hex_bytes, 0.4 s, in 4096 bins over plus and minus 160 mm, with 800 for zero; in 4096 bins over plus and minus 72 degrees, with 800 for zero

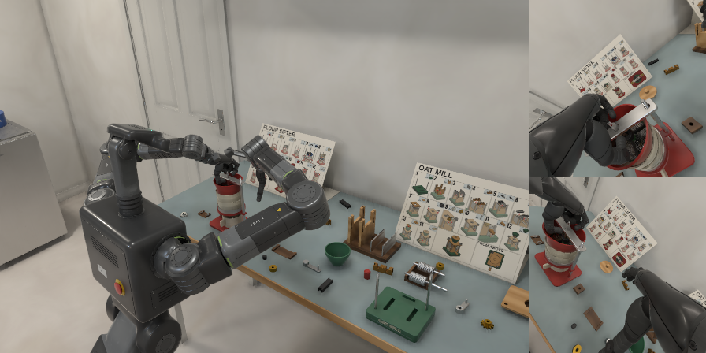R -38 719 1298, -2 100 -1, 34 1 94, 96, tips 13 -27 114, 21 122 114, 4 122 115, -13 123 111, -29 119 91. L -187 775 1501, 12 99 8, -70 14 -70, 22, tips 17 -21 107, 17 -72 108, 6 -44 74, -10 -41 65, -22 -40 59. Base. Camera 991, -3 46 89, 100 6 0

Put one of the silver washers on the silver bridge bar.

8008008008008008000008008008008008008008008008008008008008008008007F37DD6C6800800800C5D80080080080080080080080080080080F80780A80D80E800800800
